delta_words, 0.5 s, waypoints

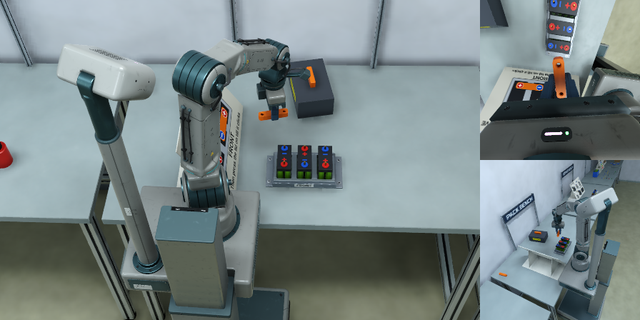R 24 1366 1244, 0 100 0, 16 0 -99, 20. Base. Camera 1660, -4 79 62, 100 5 0

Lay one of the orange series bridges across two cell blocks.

R right 104 down 86 near 27 cw 13 close 8 B500500500
